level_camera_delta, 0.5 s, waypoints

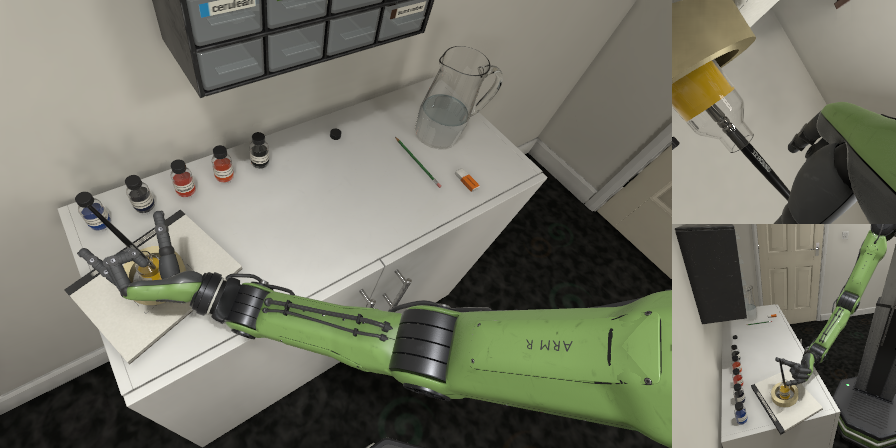R -258 554 317, -57 -38 73, -81 8 -58, 68, tips 15 -10 124, 15 103 124, 6 43 74, -10 40 66. Camera 708, 9 83 55, 99 -11 0

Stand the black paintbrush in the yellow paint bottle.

R546485453476492489500t500500500i500500500m500501499r500500500
